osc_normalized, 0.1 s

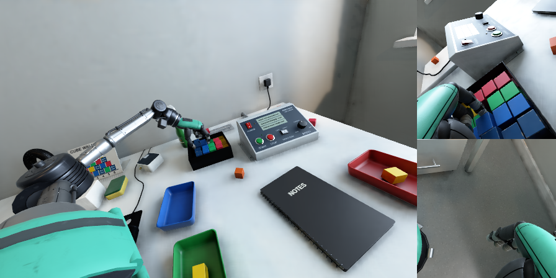R 168 -340 517, -33 0 -94, 94 0 -33, 96, tips 15 -12 123, 21 106 124, 4 106 125, -13 107 122, -28 104 102. L 514 536 809, 2 -1 -100, -82 57 -3, 30, tips 15 -17 124, 15 -78 125, 6 -45 62, -10 -43 56, -22 -42 51. Base. Head 48 15. Camera 232 69 1118, 51 72 -48, 69 -67 -28

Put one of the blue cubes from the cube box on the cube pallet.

[0.000, 0.000, 0.000, 0.000, 0.000, 0.000, -1.00, 0.000, 0.000, 0.000, 0.000, 0.000, 0.000, 0.000, 0.000, 0.000, 0.000, 0.000, 0.000, 0.000, 0.000, 0.000, 0.001, -0.001, 0.041, 0.000, 0.000, 0.000, 0.69, 0.000, 0.000, 0.000, 0.000, 0.000, 0.000, 0.000, 0.000, 0.000, 0.000, 0.000, 0.000, 0.000, 0.000, 0.000, 0.000, 0.000, 0.000, 0.000, 0.000]
